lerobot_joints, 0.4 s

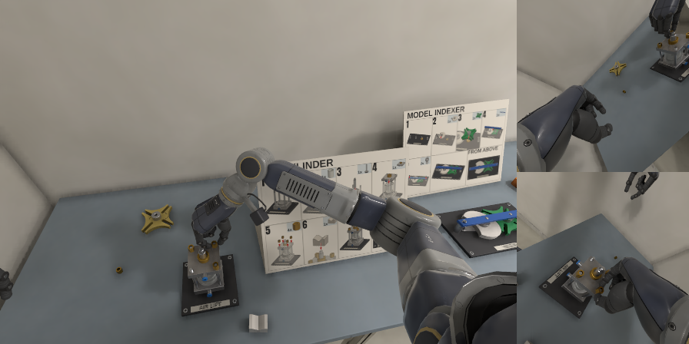R joints 32 63 -77 83 88 -72 -48, 473 -28 128, 0 1 -100, -3 100 1, 6, tips 15 32 124, 15 62 125, 6 43 74, -10 40 66, -22 39 59. L joints 98 85 -83 118 89 -61 -1, 398 334 232, 0 0 -100, -94 34 -1, 12, tips 15 -28 124, 15 -66 125, 7 -44 74, -10 -40 66, -21 -39 60. Torso joints 653. Base. Head -18 42. Camera 113 -25 671, 71 -23 -67, -31 -95 0
{"right_j1.pos": 31.9, "right_j2.pos": 62.8, "right_j3.pos": -76.8, "right_j4.pos": 82.7, "right_j5.pos": 88.3, "right_j6.pos": -72.3, "right_j7.pos": -48.5, "right_grip.pos": 6, "right_thumb_x.pos": 15.1, "right_thumb_y.pos": 32.0, "right_thumb_z.pos": 124.1, "right_index_x.pos": 15.3, "right_index_y.pos": 62.4, "right_index_z.pos": 125.3, "right_middle_x.pos": 6.5, "right_middle_y.pos": 43.1, "right_middle_z.pos": 73.9, "right_ring_x.pos": -10.0, "right_ring_y.pos": 40.0, "right_ring_z.pos": 65.6, "right_little_x.pos": -21.5, "right_little_y.pos": 38.7, "right_little_z.pos": 59.3, "left_j1.pos": 98.0, "left_j2.pos": 84.9, "left_j3.pos": -83.0, "left_j4.pos": 117.7, "left_j5.pos": 89.1, "left_j6.pos": -61.2, "left_j7.pos": -0.9, "left_grip.pos": 12, "left_thumb_x.pos": 15.1, "left_thumb_y.pos": -28.0, "left_thumb_z.pos": 124.2, "left_index_x.pos": 15.0, "left_index_y.pos": -65.8, "left_index_z.pos": 125.4, "left_middle_x.pos": 6.6, "left_middle_y.pos": -43.8, "left_middle_z.pos": 74.0, "left_ring_x.pos": -9.9, "left_ring_y.pos": -40.2, "left_ring_z.pos": 65.9, "left_little_x.pos": -21.4, "left_little_y.pos": -39.3, "left_little_z.pos": 59.7, "t1.pos": 653.4, "forward.pos": 0.0, "left.pos": 0.0, "turn_left.pos": 0.0, "pan.pos": -17.9, "tilt.pos": 42.0}

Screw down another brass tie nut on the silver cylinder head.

{"right_j1.pos": 35.5, "right_j2.pos": 61.5, "right_j3.pos": -79.4, "right_j4.pos": 89.8, "right_j5.pos": 79.1, "right_j6.pos": -66.5, "right_j7.pos": -30.3, "right_grip.pos": 1, "right_thumb_x.pos": 15.6, "right_thumb_y.pos": 41.6, "right_thumb_z.pos": 121.1, "right_index_x.pos": 16.7, "right_index_y.pos": 51.7, "right_index_z.pos": 121.9, "right_middle_x.pos": 6.4, "right_middle_y.pos": 43.2, "right_middle_z.pos": 73.9, "right_ring_x.pos": -10.0, "right_ring_y.pos": 40.4, "right_ring_z.pos": 64.7, "right_little_x.pos": -21.3, "right_little_y.pos": 38.8, "right_little_z.pos": 59.3, "left_j1.pos": 98.0, "left_j2.pos": 84.8, "left_j3.pos": -83.0, "left_j4.pos": 117.7, "left_j5.pos": 89.1, "left_j6.pos": -61.2, "left_j7.pos": -0.9, "left_grip.pos": 12, "left_thumb_x.pos": 15.4, "left_thumb_y.pos": -27.7, "left_thumb_z.pos": 124.2, "left_index_x.pos": 14.7, "left_index_y.pos": -65.7, "left_index_z.pos": 125.3, "left_middle_x.pos": 6.6, "left_middle_y.pos": -43.2, "left_middle_z.pos": 73.7, "left_ring_x.pos": -9.9, "left_ring_y.pos": -40.1, "left_ring_z.pos": 65.7, "left_little_x.pos": -20.9, "left_little_y.pos": -39.2, "left_little_z.pos": 59.1, "t1.pos": 653.5, "forward.pos": -0.1, "left.pos": -0.1, "turn_left.pos": 0.0, "pan.pos": -17.8, "tilt.pos": 42.0}
